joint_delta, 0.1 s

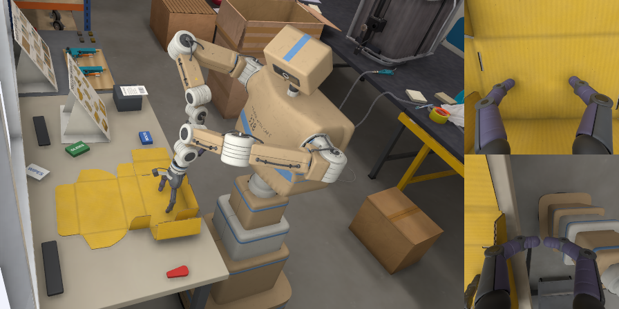R joints 110 19 -125 130 -55 -1 18, 261 -189 838, -6 1 -100, -99 8 6, 4, tips 0 -10 130, 0 10 130. L joints 96 -17 -117 65 -64 3 -99, 431 -10 818, 21 -1 -98, -6 -100 -1, 93, tips 0 55 146, 0 -55 147. Torso joints 468. Base. Camera 862 961 1942, -44 -64 -62, -89 41 21

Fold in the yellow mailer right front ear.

R509517484465502494450501t500500500i500500501 L485507491500515493492485t500497501i500501501 B500500500
